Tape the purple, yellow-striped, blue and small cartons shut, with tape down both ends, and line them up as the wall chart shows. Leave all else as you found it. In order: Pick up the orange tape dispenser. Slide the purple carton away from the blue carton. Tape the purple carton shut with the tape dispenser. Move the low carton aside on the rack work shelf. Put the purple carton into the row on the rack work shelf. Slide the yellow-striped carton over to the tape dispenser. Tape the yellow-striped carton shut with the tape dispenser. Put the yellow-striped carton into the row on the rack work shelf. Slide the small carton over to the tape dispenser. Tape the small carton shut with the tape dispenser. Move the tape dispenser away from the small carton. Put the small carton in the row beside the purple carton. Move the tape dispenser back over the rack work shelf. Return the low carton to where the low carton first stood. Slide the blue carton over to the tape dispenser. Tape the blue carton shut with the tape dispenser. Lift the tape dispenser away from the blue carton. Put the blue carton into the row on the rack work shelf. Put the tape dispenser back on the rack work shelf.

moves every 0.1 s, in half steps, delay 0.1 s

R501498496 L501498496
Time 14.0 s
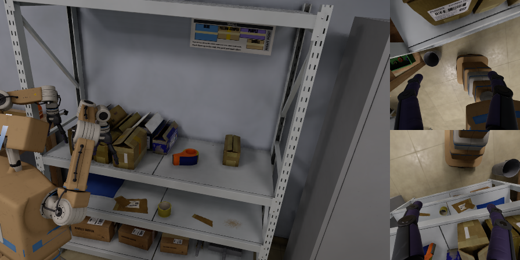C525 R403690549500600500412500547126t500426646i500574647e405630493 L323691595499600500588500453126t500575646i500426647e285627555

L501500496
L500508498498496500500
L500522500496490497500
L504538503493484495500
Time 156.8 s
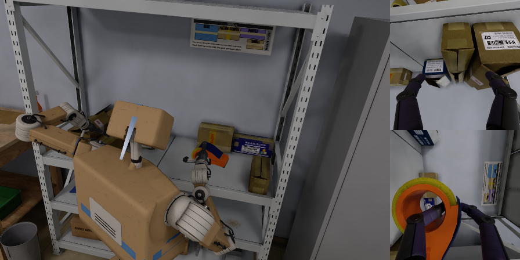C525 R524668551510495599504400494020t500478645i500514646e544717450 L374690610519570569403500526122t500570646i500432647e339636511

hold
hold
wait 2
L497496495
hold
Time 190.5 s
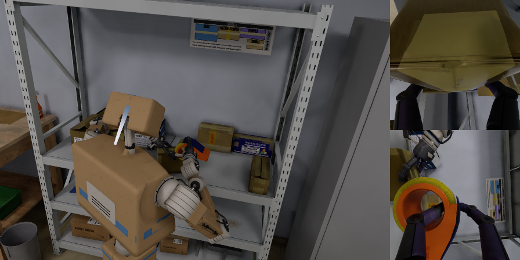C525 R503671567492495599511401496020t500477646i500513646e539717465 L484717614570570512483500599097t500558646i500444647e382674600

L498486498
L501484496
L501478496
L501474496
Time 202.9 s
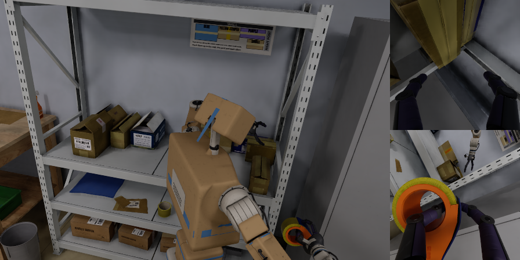C525 R635718482495509599550414511019t500478645i500514646e593695377 L624692648578556528516439577115t500566646i500435647e514651632

B490483500
B486476500
B487477500
B492486500
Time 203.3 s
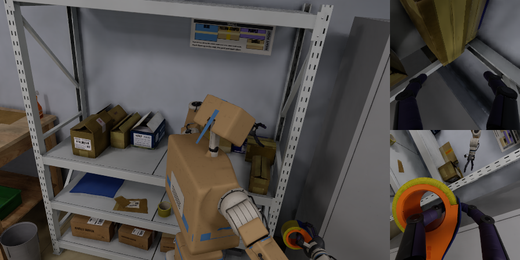C525 R633718475495509599550414511019t500478645i500514646e592695369 L622692641578556528516439577115t500566646i500435647e512651625

B499491506
B504485517
B507473530
B510462542
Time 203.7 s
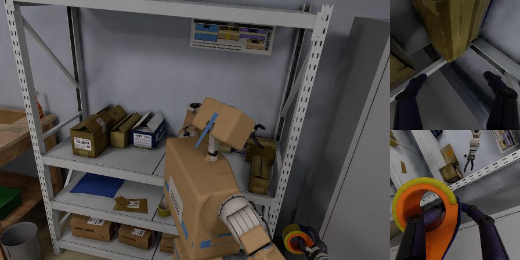C525 R634718472493510599549414512019t500478645i500514646e596695365 L620693639577556529514439578115t500566646i500435647e511651619

B513453552
B516446561
B518440567
Ri500463478 B518438569
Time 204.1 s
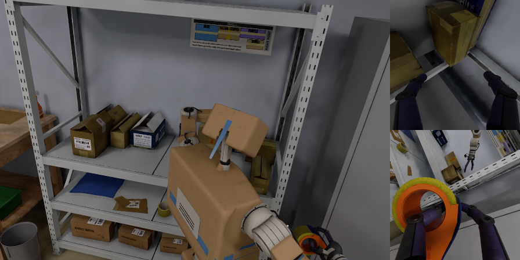C525 R646718471478509597547414519019t500478645i500514646e624695361 L607692633572556541503439579115t500566646i500435647e502651599

B518438569
B519438569
B517443563
B514452554
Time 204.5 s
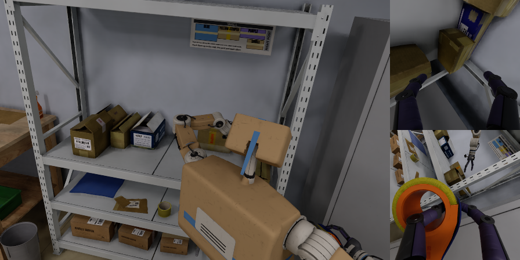C525 R662718475458509590542414528019t500478645i500514646e663695362 L590692626562556555486439578115t500566646i500435647e494651570

B511459546
B508470534
B505481521
hold
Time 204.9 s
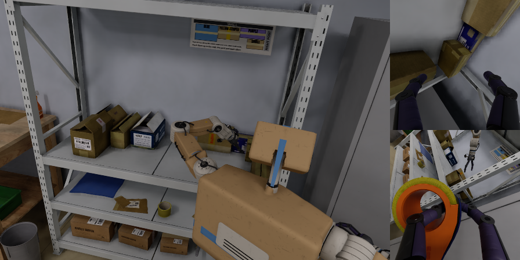C525 R672719479446509584538414534019t500478645i500514646e688695367 L581692618554556563476439575115t500566646i500435647e493651550

hold
hold
hold
hold
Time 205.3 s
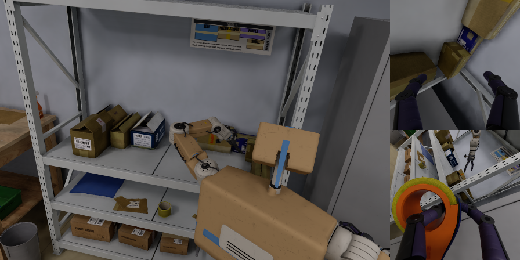C525 R673718480445509583538414534019t500478645i500514646e691695368 L579692618553556564475439575115t500566646i500435647e493651548

hold
hold
hold
L524498461489482490500t500505500i500495500
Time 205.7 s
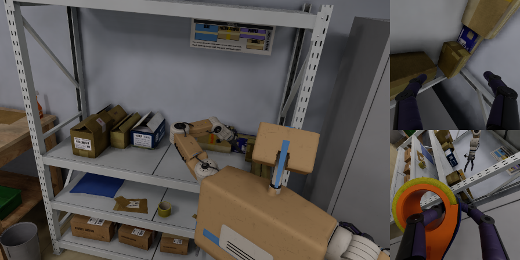C525 R673718480445509583538414534019t500478645i500514646e691695368 L580692618554556564475439575115t500566646i500435647e493651548

L549500424480462483500
L557492411479454479500
L555484411479452477500
L552480416479454477500e620434508
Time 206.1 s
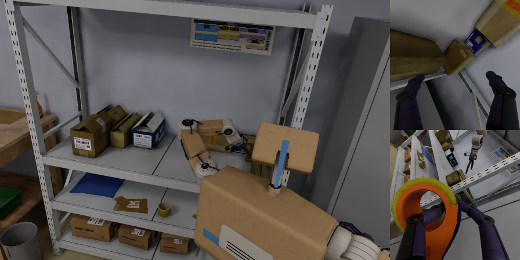C525 R673719480445509583538414534019t500478645i500514646e691695368 L589692604544558569449453572125t500571646i500430647e502647551

L552480416479454477500e637416490
L550480416479452477500e640408469
L548482416479452477500e636410448
L538498429479454479500e619430442
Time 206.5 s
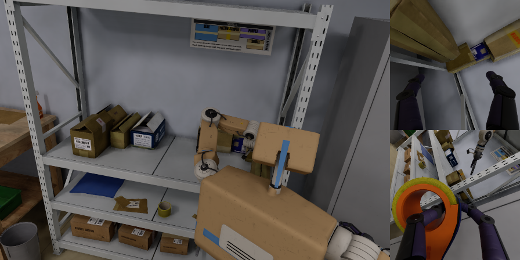C525 R673718480445509583538414534019t500478645i500514646e691695368 L600689586531562572421476556125t500571646i500430647e527631550

L530520444480458481500e598458447
L522540461484466484500e580480459
L513550476487474488500e563496470
L506548485489480490500e547502478
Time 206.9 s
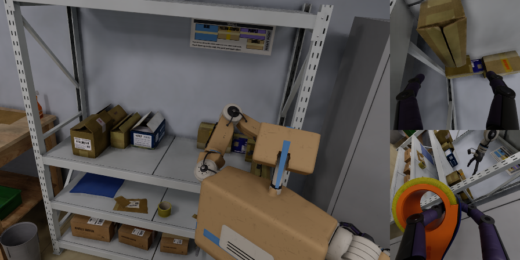C525 R673718479445509583538414534019t500478645i500514646e691695368 L607696575519568571405494531125t500571646i500430647e552620538

L504540488491484491500e537504483
L501526492495490493500e523506491
L499516494496494497500
hold
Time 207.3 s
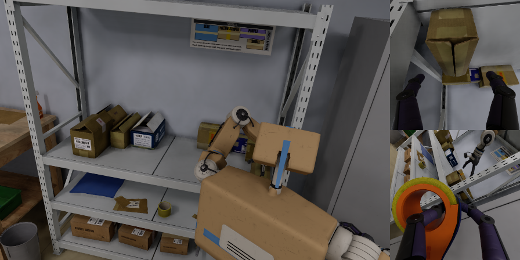C525 R673719479445509583538414534019t500478645i500514646e690695368 L608703574516570570403500523125t500571646i500430647e557621536

hold
L496498499
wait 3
L496500499
Ri500463477 L494500501
hold
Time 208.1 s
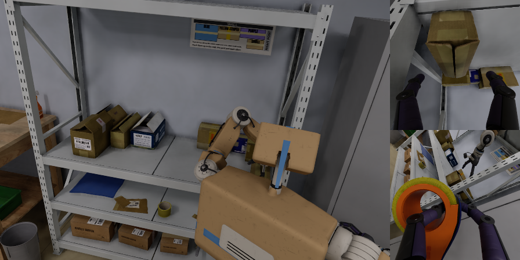C525 R673719479445509583538414534019t500478645i500514646e691695368 L608703574516570570403499523125t500571646i500430647e557621536

hold
hold
L501530510500500498500
L503560521
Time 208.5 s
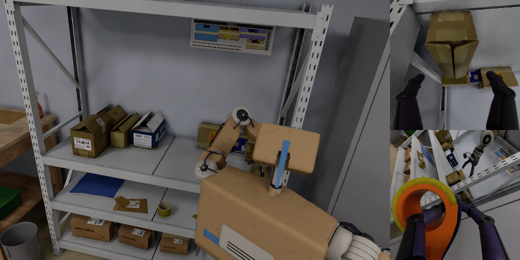C525 R673719479445509583538414534019t500478645i500514646e691695368 L608703574516570570403499523125t500571646i500430647e557621536

L501564520
L500552514498502498500
L501544508
L501540506e508546517
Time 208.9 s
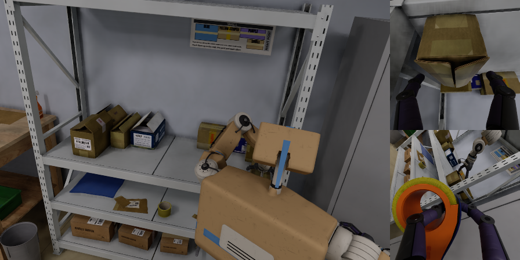C525 R673719480445509583538414534019t500478645i500514646e691695368 L609716578516570569403500523125t500571646i500430647e560630540

L499526504e506536513
L498508502e501516506
Le502506502
hold
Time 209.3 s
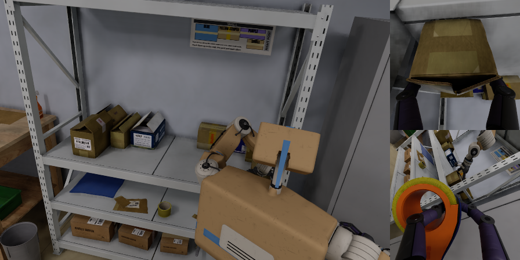C525 R673718479445509583538414534019t500478645i500514646e691695368 L610722579517570569403501523125t500571646i500430647e561636542

Lt500495500i500505500
hold
Lt500495500
Lt500497500i500504500
Li500504500
Lt500498500i500504500
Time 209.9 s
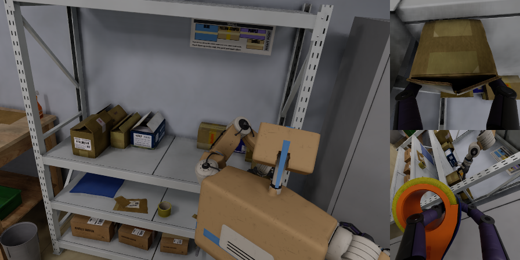C525 R673719479445509583538414534019t500478645i500514646e691695368 L610722579517570569403501523112t500565646i500436647e561636542

Lt500497500i500504500
Lt500497500i500504500
Lt500497500i500504500
Lt500497500i500504500
Lt500497500i500505500
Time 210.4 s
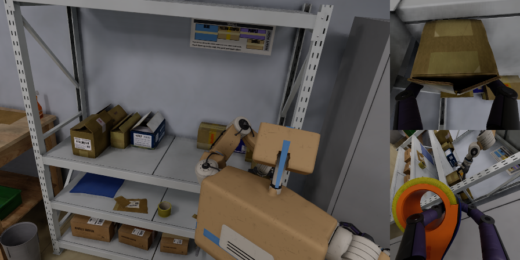C525 R673719479445509583538414534019t500478645i500514646e691695368 L610722579517570569403501523103t500561646i500441647e561636542

Rt500527488i500462476 Lt500499500
Lt500492501i500515501
Lt500484502i500525501
Lt500482501i500527500
Lt500480500i500528499
Li500528499
Li500529499
L494498501
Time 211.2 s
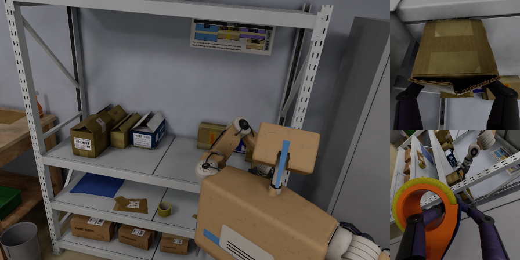C525 R673719479445509583538414534019t500478645i500514646e691695368 L610722579517570569403501523097t500558646i500444647e561636542

L479498505
L462496513
L449496519502502500500
L442496522502504502500e439510532
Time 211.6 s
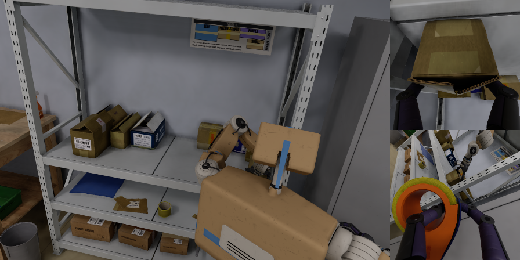C525 R673719479445509583538414534019t500478645i500514646e691695368 L605722581517570569403501524097t500558646i500444647e557635544

L433498529500506500500e414520541
L424500536500508500500e391528542
L420498539500508500500e376538535
L420498539500508500500e365548524
